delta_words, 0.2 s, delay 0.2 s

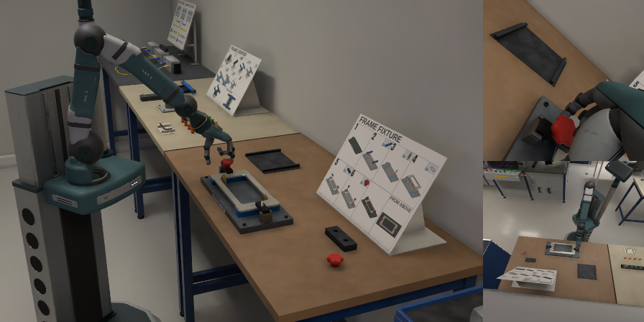R -78 721 1784, 0 100 0, 97 0 25, 44, tips 15 7 124, 19 89 125, 6 44 74. Base. Camera 807, 0 38 93, 100 0 0

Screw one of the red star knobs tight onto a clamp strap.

R left 20 down 1 near 37 cw 4 close 1t500501500i495497500m500500500 B500500499
